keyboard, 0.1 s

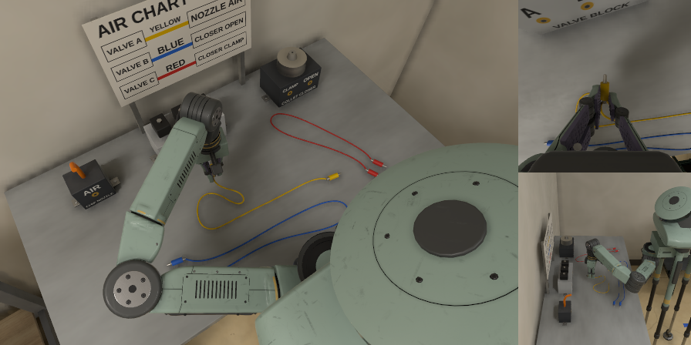R -113 841 490, 1 100 0, 94 -1 33, 12. Base. Camera 1779, 1 87 50, 100 -1 0

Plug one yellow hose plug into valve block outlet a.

> a16 f2 q4 x6
